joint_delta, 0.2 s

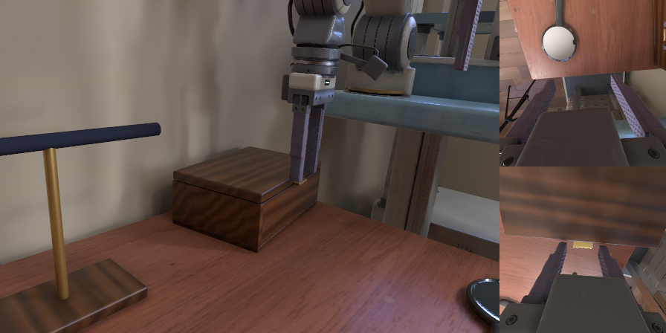R joints -6 20 136 0 24 85, 575 -153 96, 0 0 -100, -98 -19 0, 45. L joints -24 -3 124 0 59 24, 542 66 262, 0 0 -100, 0 -100 0, 80. Torso joints 655. Camera 1026 130 249, -73 -63 -28, -67 74 6

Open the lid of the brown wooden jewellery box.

R501528506500465500500
